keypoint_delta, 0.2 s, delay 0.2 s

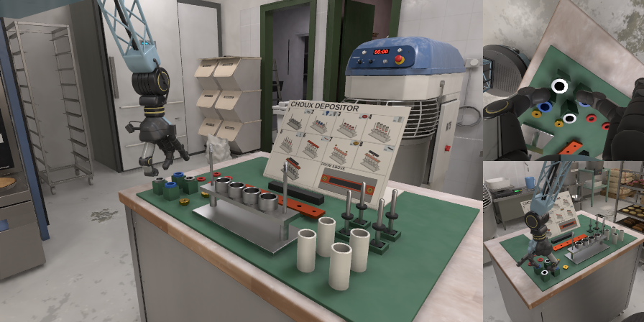R -264 298 913, 0 100 0, 28 0 96, 43, tips 0 -35 158, 30 125 157, 0 32 160, -30 125 157. Camera 1277, -1 28 96, 100 2 0

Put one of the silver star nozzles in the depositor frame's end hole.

R498510496502499504499499495t500504500i500500500m500498500r500500500
